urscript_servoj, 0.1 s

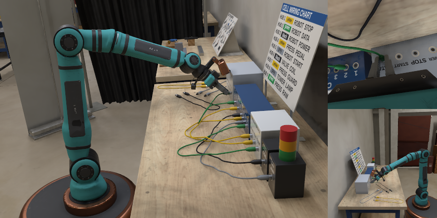R joints -22 -1 114 -32 24 42, 740 219 59, 73 6 -68, -8 100 0, 14. Base. Camera 674 -1350 608, -14 92 -37, 99 12 -8
servoj([-0.3792, -0.0216, 1.9954, -0.5585, 0.4239, 0.7274])
rq_move(224)
set_base([0.000, 0.000, 0.0000])

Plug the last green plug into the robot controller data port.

servoj([-0.3796, -0.0109, 1.9927, -0.6035, 0.4114, 0.7755])
rq_move(254)
